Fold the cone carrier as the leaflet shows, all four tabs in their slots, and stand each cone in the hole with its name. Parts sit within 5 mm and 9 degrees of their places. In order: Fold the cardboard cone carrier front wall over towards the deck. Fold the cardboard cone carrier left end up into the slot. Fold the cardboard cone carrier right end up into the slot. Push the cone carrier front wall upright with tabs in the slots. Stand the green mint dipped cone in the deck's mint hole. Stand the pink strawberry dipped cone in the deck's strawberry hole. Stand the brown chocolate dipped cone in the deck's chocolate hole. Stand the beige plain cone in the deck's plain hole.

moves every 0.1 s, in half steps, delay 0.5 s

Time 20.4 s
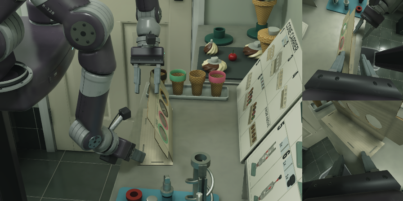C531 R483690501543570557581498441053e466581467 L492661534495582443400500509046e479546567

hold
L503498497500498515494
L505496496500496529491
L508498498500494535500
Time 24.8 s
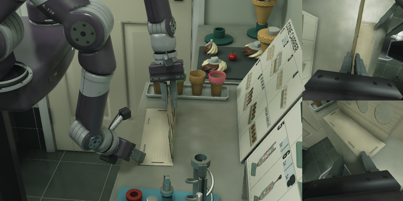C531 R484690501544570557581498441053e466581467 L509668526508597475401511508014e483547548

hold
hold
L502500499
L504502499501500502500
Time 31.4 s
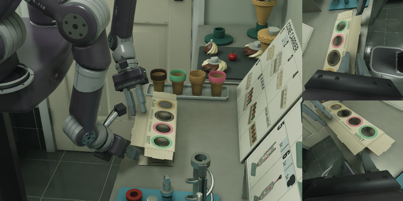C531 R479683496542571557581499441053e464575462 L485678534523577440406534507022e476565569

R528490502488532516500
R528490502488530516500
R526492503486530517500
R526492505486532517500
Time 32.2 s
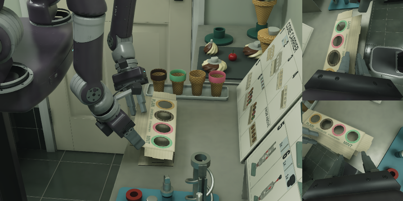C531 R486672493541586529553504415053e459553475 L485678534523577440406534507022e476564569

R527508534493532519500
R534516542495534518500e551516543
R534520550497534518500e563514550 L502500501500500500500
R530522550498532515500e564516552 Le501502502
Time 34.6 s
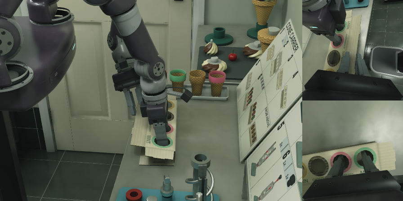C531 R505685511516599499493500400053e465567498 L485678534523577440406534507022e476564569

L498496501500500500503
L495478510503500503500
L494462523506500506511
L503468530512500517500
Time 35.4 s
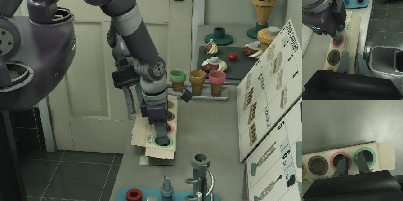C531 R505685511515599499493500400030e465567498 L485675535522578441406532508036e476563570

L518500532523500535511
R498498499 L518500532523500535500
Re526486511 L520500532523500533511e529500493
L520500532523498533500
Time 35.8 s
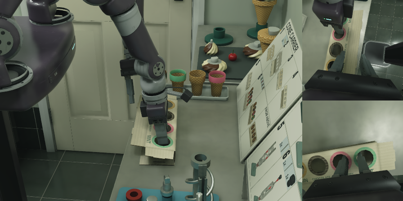C531 R505685511515599499493500400030e465568498 L488673542506587451401512509058e479554571

L518498532522498531500
L509498522515500521500
hold
L498500501502500501500
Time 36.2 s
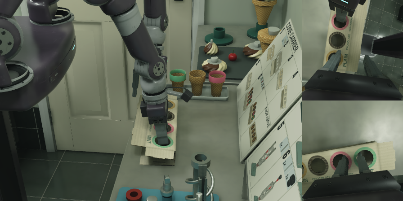C531 R505685511516599499493500400030e465567498 L492673549484592465401486509080e490551569

hold
hold
L495512497500502500500
L490528495500504500500
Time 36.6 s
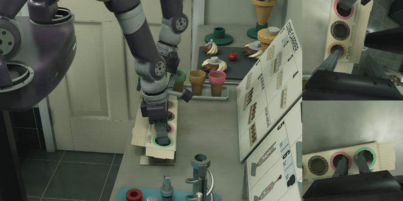C531 R505685511515599499493500400030e469566500 L495673554468591475405468506081e493553569

L487534491
L486532490
L484530490
L487528491
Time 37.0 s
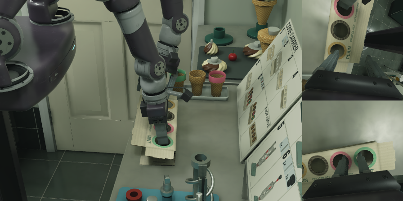C531 R505685511515599499493500400030e468566500 L495673554467591476405468506081e494554568

L492518494
hold
hold
L498498501501500498497
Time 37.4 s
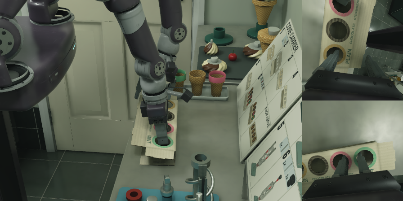C531 R505685511515599499493500400030e469566500 L493680553467591477406467507081e496559567

hold
L498498499500500500497
hold
L498498499500500500497
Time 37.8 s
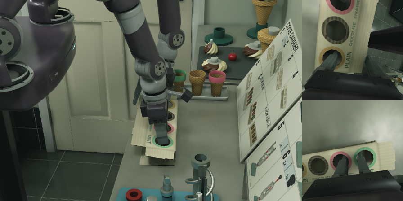C531 R505685511515599499493500400030e469566500 L492684552467591476406468507081e497563566

hold
L498498499500500500497
hold
L500498500500500500497
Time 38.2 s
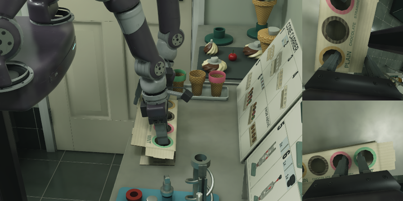C531 R505685511515599499493500400030e468566500 L492684552467592477405468507075e497562566

hold
L500498500500498500497
hold
hold
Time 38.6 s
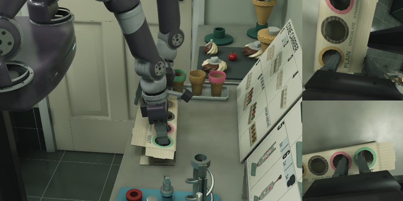C531 R505685511515599499493500400030e469566499 L492683552467592477406468507070e497562566

L501504496499498484500
L505508494496498468500
L506510498499498461500
L509508502499498461500
L509508502499498461497
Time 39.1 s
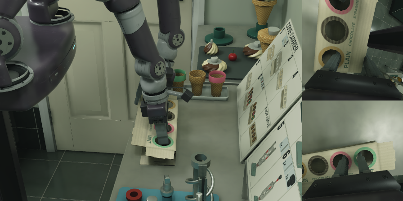C531 R505685511515599499492500400030e469566500 L492683552467591477406468508069e497562566

L508506500499500461497
L510504499499500461497
L510504499497498461497
L511502497497498461500e435522505
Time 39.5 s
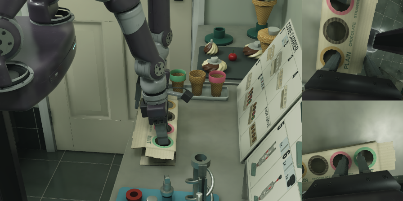C531 R505685511516599499492500400030e469566499 L493686552487596475401488507068e493561566

L512500498497500463497e478514504
L511498503501500475500e501508502
L505500503501500489497e501504502
L500498500
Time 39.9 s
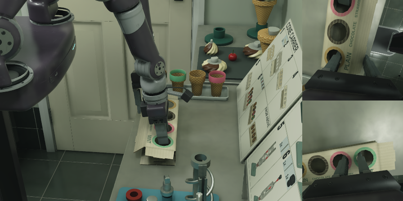C531 R505685511516599499492500400030e469566499 L495687552513595473402516508065e475564567

L498498499500498500497
hold
L498498499500500500497
hold
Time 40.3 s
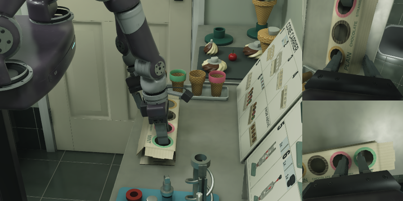C531 R506685511515599499491500400030e469566500 L497688552532590472407535507062e467567568

L499498498498498501497
L499498498499498502500
L498498499501498502497
hold
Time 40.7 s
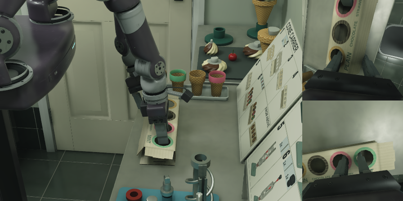C531 R505685511515599499491500400030e469565500 L497688552533590472407536507060e466567568

L498498499498500501497
L498498499498500501500
L498498501500500500497
hold
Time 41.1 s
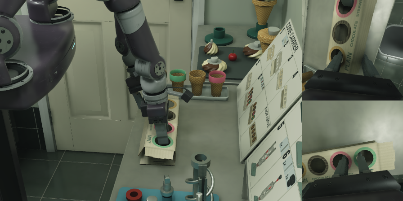C531 R505685511515599499491500400030e469566500 L497688552533590472407536507057e466567568

L498498499500500500497
hold
L501498498498502488496
L506498498499502477500
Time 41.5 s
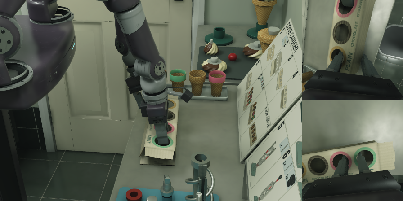C531 R505685511515599499492500400030e469566500 L497688552533590472407536507053e466567568

L504498499501502481497
L500498500503502495507
L494496500502500514500
L487494500502500529510
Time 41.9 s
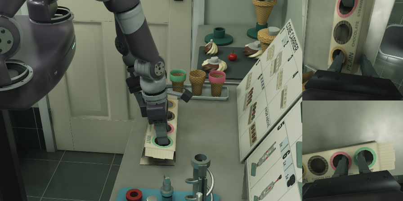C531 R505685511515599499492500400030e469566500 L498688552534590472407537507047e466567568

L485492500502500535500
L484490503503500537508
L485482505503498537500
L486474508504498534500
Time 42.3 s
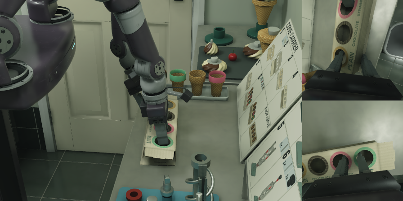C531 R505685511516599498492500400030e469566500 L498687552541587472411545509054e467569568

L496462514507496523500
L508456520512494511496
L526468523521488502500
L541484525529484498496
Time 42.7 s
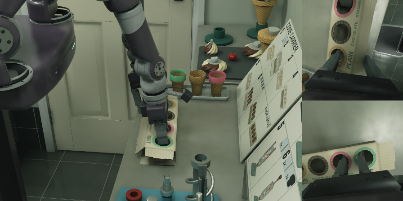C531 R505685511515599499492500400030e469565499 L496686552519595473403522509072e474563568

L549494523532480496500
L546496522529474498496
L529496514515448500500
L510496505501420498496
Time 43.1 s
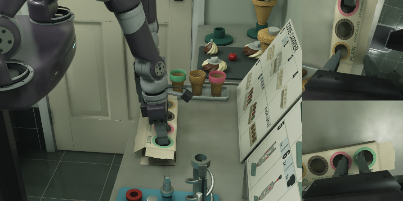C531 R505685511515599499493500400030e469566500 L497678556507598480401508506068e483554568

L501496502493406496500
L498496501491402497500
L498498501491402497500
L498500499491402497500
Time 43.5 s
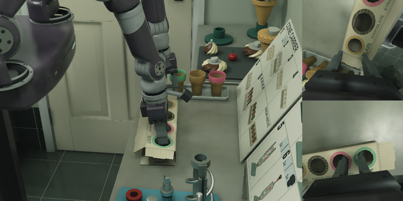C531 R505685511515599499493500400030e469566500 L506677560510600501401510491060e484552562

L499498498489402497500
L499498498491410497500
L498498499493442498500
hold
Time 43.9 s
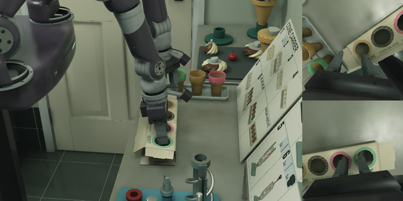C531 R505685511515599499493500400030e469566500 L507677561510599503429509430056e483552561

L498498501500498500500
hold
L498498499
L498498499
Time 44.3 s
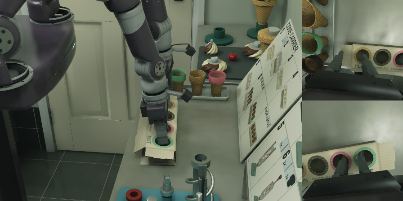C531 R505685511515599499493500400030e469566500 L507677561510599503488504401056e481553561

L498500499
L496512499500498500500
L494524500498498499500
L496528501
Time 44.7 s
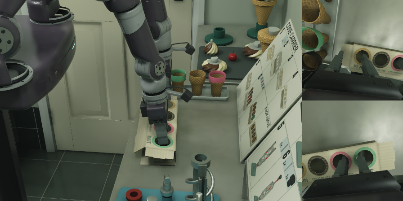C531 R505685511515599499493500400030e469566500 L507677561510599503492504400056e481553561

L498526501499500498497
L499522498
L499520496500500500489
L500514494
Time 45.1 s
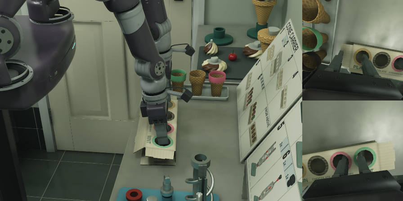C531 R505685511515599499493500400030e469566500 L506679561510599503492503400056e481554561

L500508492500500500486
hold
L498500494
hold
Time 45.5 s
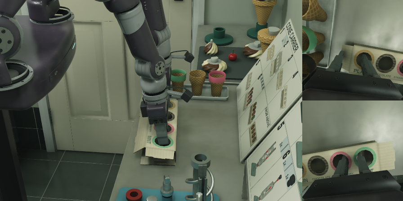C531 R505685511515599498493499400030e468566500 L507684561511599502492503400042e481559562

hold
hold
L498500499500500500485
hold
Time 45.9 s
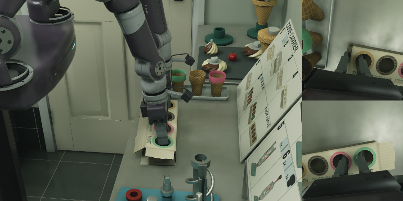C531 R505685511515599498493499400030e469566500 L507686560510599502492503400028e482562561

hold
hold
hold
L498498499499498498493
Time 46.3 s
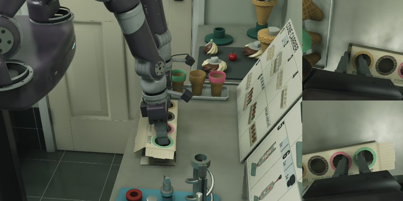C531 R505685511515599498492499400030e469566500 L507686559510599502492503400028e482562560

L498498499499498498504
hold
hold
L500498500500500500500
hold
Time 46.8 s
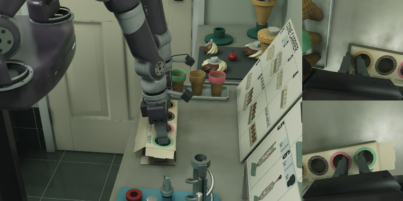C531 R505685511515599499493500400030e469566500 L507686559510599502492503400018e481562560

hold
hold
R498498499500500500520
hold
hold
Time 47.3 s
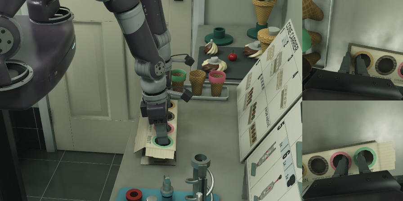C531 R505685511516599499493500400030e469566500 L507686559511599502492503400018e481562560

L498500499
R496486499499500498503
R494464500
R490456482500500500500
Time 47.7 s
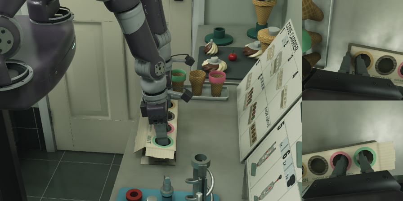C531 R505685511515599499492500400050e469566500 L507686559511599502492503400018e481562560

R491464450499500504500
R491480428497500505503
R493496421498502507500
R496510439497502505500
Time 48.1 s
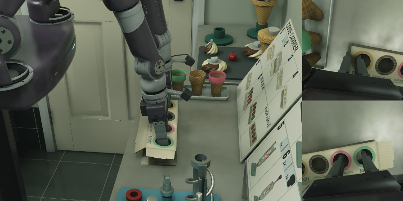C531 R505684511516599499492500400053e468565499 L507686559510599502492503400018e481562560

R498526467
R502532491
R502532501 L498498501
R501524504500500500486
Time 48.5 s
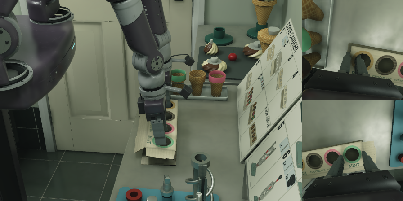C531 R503677501514599498492499400056e468557494 L507686559511599502492503400018e481562560

R501514504
R502504506499500498474
R500500506
hold
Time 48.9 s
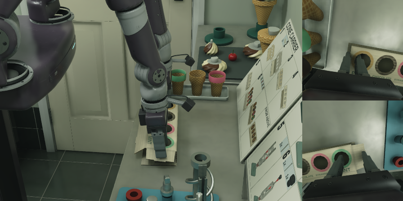C531 R504683495512599497492498400056e471560490 L507686559511599503493503400018e481562560

R499498502502500499500
hold
R500500500500500500486
Re533488507
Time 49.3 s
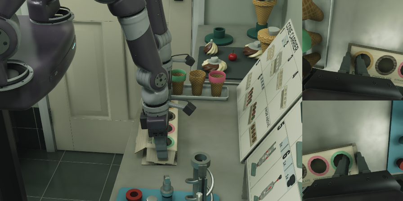C531 R504686496512599496492497400028e472564491 L507686559511599503493503400018e481562560

R496498499
hold
R498498499502500499494
hold
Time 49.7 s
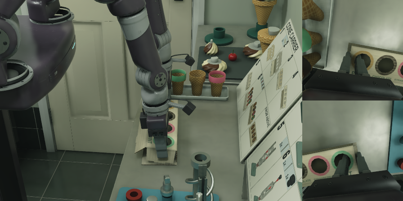C531 R504686496512599497492498400020e472564491 L507686559511599502493503400018e481562560

hold
R498498501500498500500
hold
hold
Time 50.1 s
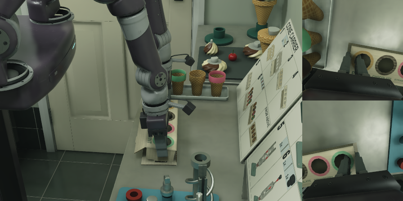C531 R504686496512599496491497400019e472564491 L507686559511599502493503400018e481562560

R496502499500498500507 L498498499498500501507
hold
R499502498 L499500498
R502500499500500500507e513498502 L502500499498500501500e502502501
hold
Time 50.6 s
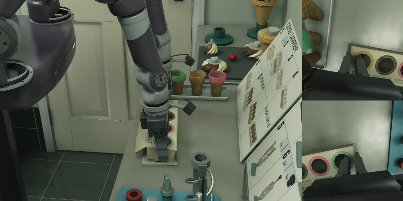C531 R504686496512599497491498400019e472564491 L507686559511599502493503400018e481562560

hold
hold
hold
hold
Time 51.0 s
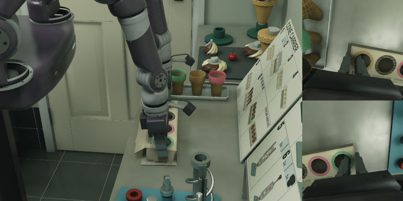C531 R504686496512599497492498400019e472564491 L507686559510599502493502400019e482562560

hold
L496498499
hold
hold
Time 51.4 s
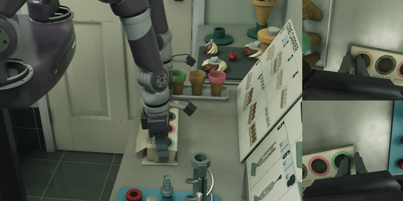C531 R505686496511599497491498400019e474564491 L507686559510600501493502400019e482562561

hold
R498502499500500500504 L498502499500500500504
R498506499 L498506499
R498506501
R500504500501498502500
Re517500501 L500502500e504502499
hold
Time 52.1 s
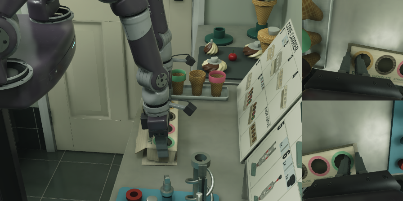C531 R505686496511599497492498400019e474564491 L507686559510600501493502400019e482562561

hold
hold
R496500499502500499507 L496500499499502502507
Le521496500
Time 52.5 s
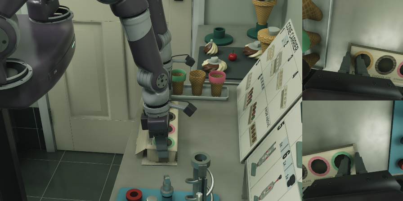C531 R505687496511599496491497400019e474564491 L507687559511599501493502400018e481563561

R498500499499498498500 L496500499500500500500e512498498
R498502499499498498500e498502501
R498502499499500496500e498502501 L496500499499500498500
R498500499501500496500 L498500499499500496500
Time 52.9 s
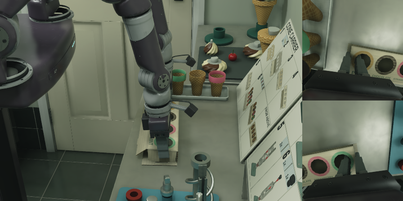C531 R505687496511599497492497400019e476564492 L508687559510599501493502400018e481563561

hold
R498500501
hold
hold
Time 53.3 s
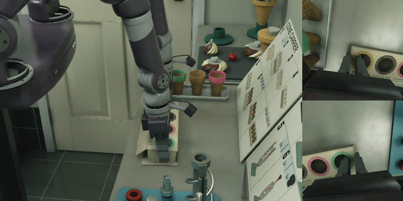C531 R505687496511599497492498400019e475564492 L507687559510599501493502400019e483562561

R502496499500498492517 L498498501502500499504
R501492498498498486520 L498498501504500499500
R495474497499498490500
R490460501501498498506
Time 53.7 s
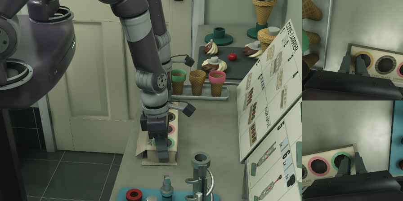C531 R505687496513599497492498400019e475564492 L507687559512599501493501400018e481563561

R484458509506494505500
R477466515512492511506
R477480515513490515500
R479492513512490513500
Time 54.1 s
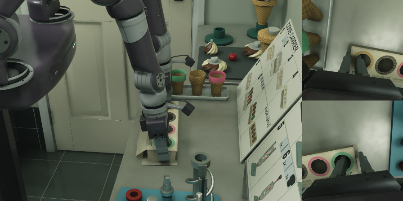C531 R505687496518598496492497400039e470565491 L507687559512599501493502400018e480563561

R477498513512490513506
R474498516515490514500
R468500518517488516500
R469500516517474514500
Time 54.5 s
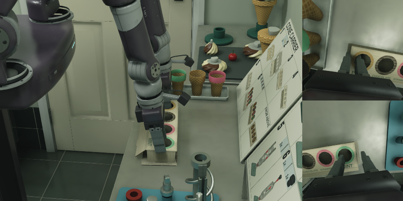C531 R502679498516599501496501400051e471556491 L507687559512599502493503400018e480563561

R479500506509444502500
R490500501503416491500
R496500499504404484500
R498500499503402482500
